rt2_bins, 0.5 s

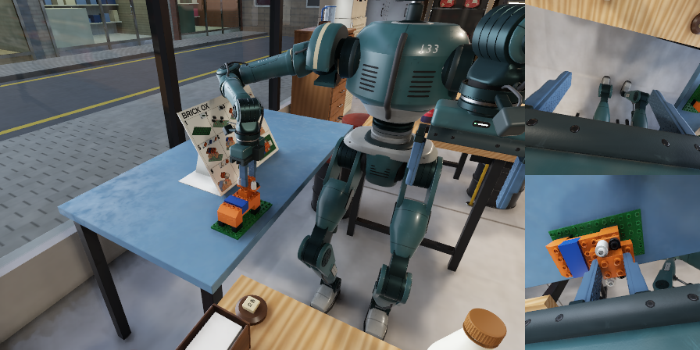R 352 -309 115, 1 0 -100, -100 1 -1, 31. L 511 169 332, 0 0 -100, 0 -100 0, 110. Base. Camera 991 117 575, -74 -44 -50, -51 86 0

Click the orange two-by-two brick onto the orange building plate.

0 128 128 128 128 128 128 253 128 128 128 128 128 128 0 128 128 128
